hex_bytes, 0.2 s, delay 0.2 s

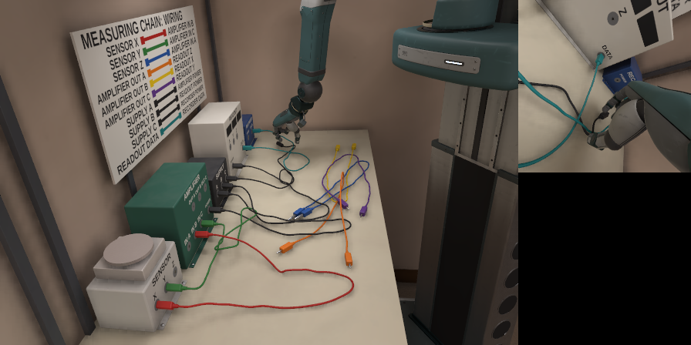R 57 514 1297, 17 93 32, -88 0 47, 31, tips 15 15 124, 15 79 126, 6 43 74. Base. Camera 567, -4 44 90, 100 9 0

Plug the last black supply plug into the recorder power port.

7287FD71D80C800826AAC800800800800800800800800800800800800
